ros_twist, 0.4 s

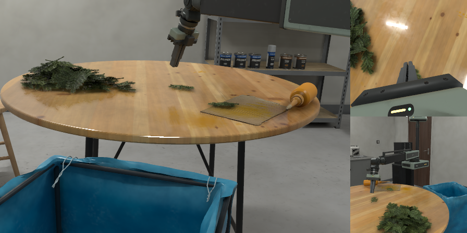R 410 -927 844, 21 -33 -92, -84 -55 0, 3. Camera 617 606 1104, -14 -95 -30, -99 13 5

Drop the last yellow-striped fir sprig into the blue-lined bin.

twist: {linear: {x: 0.000, y: 0.000, z: 0.000}, angular: {x: 0.00, y: 0.00, z: 0.00}}
gripper: {position: 0.040}
